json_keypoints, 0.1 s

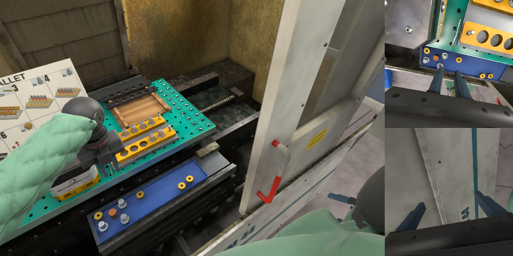R 239 -274 725, 81 8 -58, -57 -10 -81, 110. L 598 408 1034, 0 0 -100, 8 -100 0, 24. Base. Camera 135 370 1568, 64 -32 -70, -49 -87 -4
{"right": {"points": [141.7, -284.2, 794.4, 276.2, -268.0, 777.9, 202.0, -280.8, 672.0]}, "left": {"points": [597.6, 408.6, 1153.9, 599.7, 386.2, 1034.0, 596.0, 430.4, 1033.9]}, "base": [0.0, 0.0, 0.000]}

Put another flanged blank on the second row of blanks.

{"right": {"points": [141.9, -284.2, 794.4, 276.4, -268.1, 777.8, 202.0, -280.6, 671.9]}, "left": {"points": [590.0, 421.4, 1098.1, 591.9, 399.1, 978.1, 588.2, 443.3, 978.0]}}
